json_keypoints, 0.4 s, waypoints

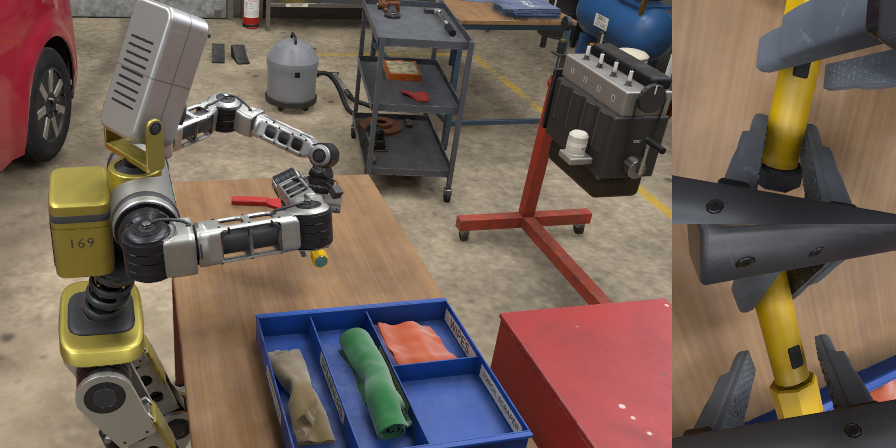R 453 113 157, 38 16 -91, 92 -5 38, 50. L 461 166 148, -17 -30 -94, -98 5 16, 27. Base. Camera -9 -1439 1130, 27 83 -49, 96 -27 7
{"right": {"points": [406.5, 93.7, 265.9, 420.4, 114.4, 143.5, 484.9, 111.1, 170.1]}, "left": {"points": [481.7, 202.6, 259.9, 437.8, 167.2, 151.4, 484.0, 164.8, 143.7]}, "base": [0.0, 0.0, 0.000]}

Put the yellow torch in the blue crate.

{"right": {"points": [408.8, 95.3, 260.4, 422.3, 115.9, 137.9, 486.9, 112.5, 164.3]}, "left": {"points": [482.7, 202.9, 260.6, 441.3, 167.1, 151.9, 480.7, 164.9, 145.0]}}
